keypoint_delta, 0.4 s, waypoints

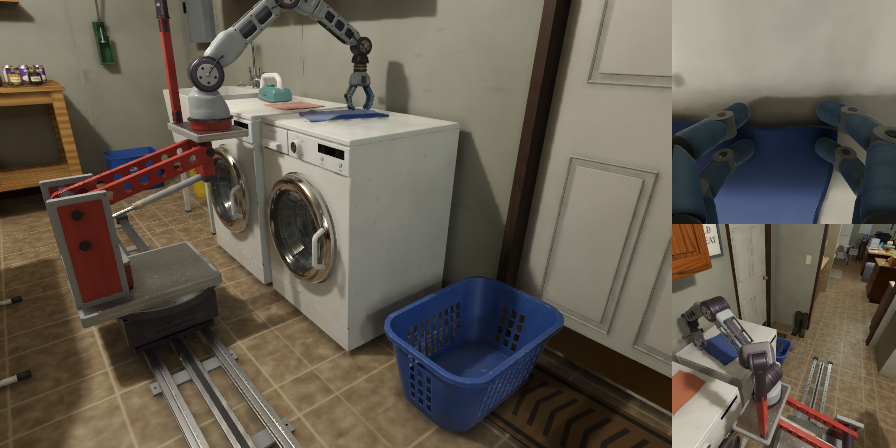R 104 250 1946, -1 100 0, 93 1 37, 56, tips 18 -36 146, 18 36 146, -18 36 146, -18 -36 146. Base. Camera 1122, 0 39 92, 100 0 0

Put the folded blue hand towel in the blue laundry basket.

R474447481496501499505501502t500500500i500500500m500500501r500500501 B500500500
